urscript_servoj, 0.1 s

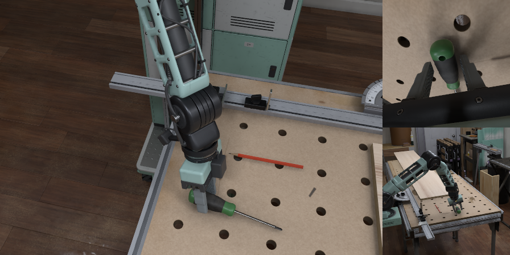R joints -7 55 20 94 -38 17 -30, 786 117 23, 27 18 -95, -96 16 -24, 44. Torso joints 780. Camera 1151 166 736, -60 -14 -79, -22 97 0
servoj([-0.1278, 0.9580, 0.3521, 1.6491, -0.6719, 0.3045, -0.5292])
rq_move(152)
set_torso([0.780])

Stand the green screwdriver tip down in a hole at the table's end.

servoj([-0.1289, 0.9644, 0.3519, 1.6431, -0.6724, 0.3045, -0.5299])
rq_move(245)
